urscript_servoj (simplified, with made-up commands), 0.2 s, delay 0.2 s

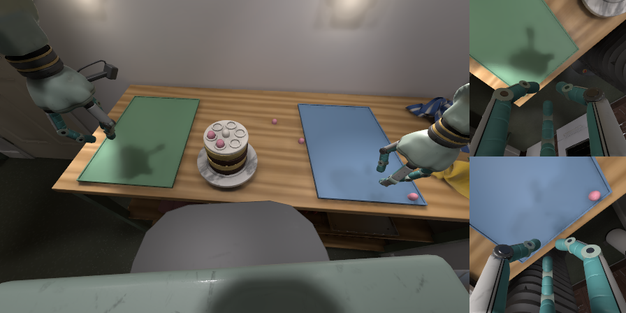R joints 92 90 -84 130 -124 118 -10, 301 -425 112, 0 1 -100, -99 -17 0, 28, tips 0 -22 147, 20 11 146, -19 11 147. L joints 121 60 -103 117 -110 117 -93, 401 300 213, 0 0 -100, -35 -94 0, 32, tips 0 24 147, 21 -12 146, -21 -12 147. Torso joints 307. Base. Camera 97 -5 512, 58 -3 -81, -5 -100 0
right: servoj([1.6102, 1.5741, -1.4635, 2.2714, -2.1690, 2.0662, -0.1664])
right: rq_move(204)
right: set_thumb([0.000, -0.022, 0.147])
right: set_index([0.020, 0.011, 0.146])
right: set_middle([-0.019, 0.011, 0.147])
left: servoj([2.1104, 1.0392, -1.7903, 2.0501, -1.9127, 2.0503, -1.6201])
left: rq_move(198)
left: set_thumb([0.000, 0.024, 0.147])
left: set_index([0.021, -0.012, 0.146])
left: set_middle([-0.021, -0.012, 0.147])
set_torso([0.307])
set_base([0.000, 0.000, 0.0000])

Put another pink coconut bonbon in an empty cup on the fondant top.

right: servoj([1.5109, 1.7456, -1.5132, 2.0530, -2.1716, 1.8990, -0.4735])
right: rq_move(203)
right: set_thumb([0.000, -0.021, 0.146])
right: set_index([0.020, 0.012, 0.146])
right: set_middle([-0.019, 0.011, 0.146])
left: servoj([2.1099, 1.0377, -1.7910, 2.0483, -1.9132, 2.0505, -1.6209])
left: set_index([0.020, -0.012, 0.146])
set_base([0.000, 0.000, 0.0003])
